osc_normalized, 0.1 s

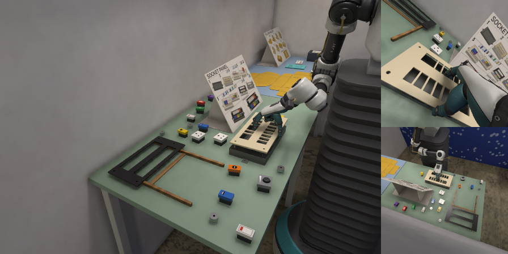R 176 -357 68, 1 0 -100, -1 -100 0, 85, tips 15 -4 124, 24 96 126, 6 97 125, -10 43 56, -22 42 51. Base. Camera 1095 -118 599, -72 -49 -48, -55 84 -4

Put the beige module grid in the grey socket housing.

[-0.002, -0.005, -0.006, 0.007, -0.015, 0.000, -0.47, 0.000, 0.000, 0.000, 0.000, 0.000, 0.000, 0.000, 0.000, 0.000, 0.000, 0.000, 0.000, 0.000, 0.000, 0.000, 0.000, 0.000, 0.000]
